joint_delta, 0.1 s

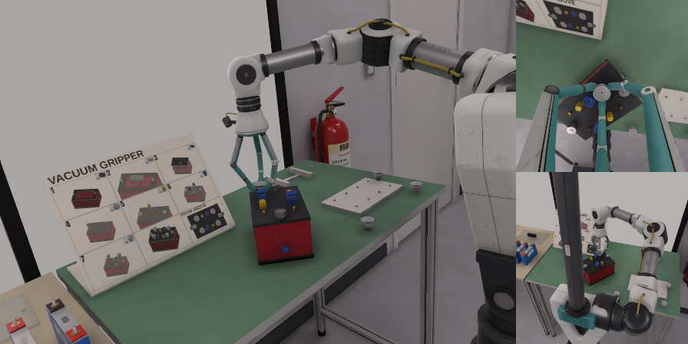R joints 115 6 -108 67 -65 84 -14, 574 106 141, 0 0 -100, -33 -94 0, 24, tips 0 -18 198, 15 9 198, -17 10 199. Torso joints 304. Base. Camera -188 721 517, 74 -59 -33, -66 -74 -13

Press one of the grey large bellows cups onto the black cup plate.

R505500503497503506499485t500521493i474484489m528482487 B500500500
